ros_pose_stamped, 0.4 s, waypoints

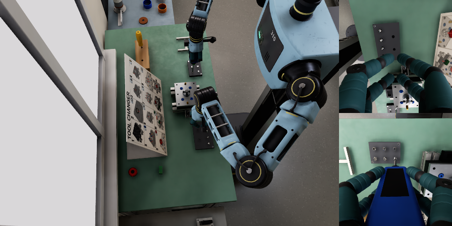R 322 -212 1007, -1 -1 -100, -2 100 -1, 30, tips 20 -23 129, 19 24 130, -19 26 130, -19 -25 130. L 341 146 1034, 0 1 -100, 100 -7 0, 3, tips 19 10 131, 19 -10 131, -19 -9 131, -19 10 131. Base. Camera 482 577 2106, -1 -41 -91, -100 8 -2
right_pose: {position: {x: 0.3216, y: -0.2118, z: 1.0074}, orientation: {x: 0.010, y: -1.000, z: 0.004, w: 0.006}}
right_gripper: {position: 0.0304}
right_thumb: {thumb_x: 0.0196, thumb_y: -0.0229, thumb_z: 0.1289}
right_index: {index_x: 0.0186, index_y: 0.0237, index_z: 0.1300}
right_middle: {middle_x: -0.0186, middle_y: 0.0259, middle_z: 0.1300}
right_ring: {ring_x: -0.0186, ring_y: -0.0255, ring_z: 0.1299}
left_pose: {position: {x: 0.3405, y: 0.1460, z: 1.0336}, orientation: {x: -0.730, y: -0.683, z: -0.002, w: 0.002}}
left_gripper: {position: 0.0034}
left_thumb: {thumb_x: 0.0186, thumb_y: 0.0100, thumb_z: 0.1311}
left_index: {index_x: 0.0186, index_y: -0.0096, index_z: 0.1309}
left_middle: {middle_x: -0.0186, middle_y: -0.0093, middle_z: 0.1306}
left_ring: {ring_x: -0.0186, ring_y: 0.0097, ring_z: 0.1308}
base: {forward: 0.0000, left: 0.0000, turn_left: 0.000}

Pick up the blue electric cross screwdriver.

right_pose: {position: {x: 0.3218, y: -0.2114, z: 1.0052}, orientation: {x: 0.010, y: -1.000, z: 0.004, w: 0.006}}
right_gripper: {position: 0.0159}
right_thumb: {thumb_x: 0.0189, thumb_y: 0.0011, thumb_z: 0.1185}
right_index: {index_x: 0.0186, index_y: -0.0144, index_z: 0.1082}
right_middle: {middle_x: -0.0186, middle_y: -0.0119, middle_z: 0.1111}
right_ring: {ring_x: -0.0186, ring_y: 0.0116, ring_z: 0.1109}
left_pose: {position: {x: 0.3403, y: 0.1463, z: 1.0336}, orientation: {x: -0.730, y: -0.683, z: -0.002, w: 0.002}}
left_gripper: {position: 0.0033}
left_thumb: {thumb_x: 0.0186, thumb_y: 0.0096, thumb_z: 0.1303}
left_index: {index_x: 0.0186, index_y: -0.0090, index_z: 0.1310}
left_middle: {middle_x: -0.0186, middle_y: -0.0094, middle_z: 0.1306}
left_ring: {ring_x: -0.0186, ring_y: 0.0096, ring_z: 0.1308}
base: {forward: 0.0000, left: -0.0001, turn_left: 0.000}
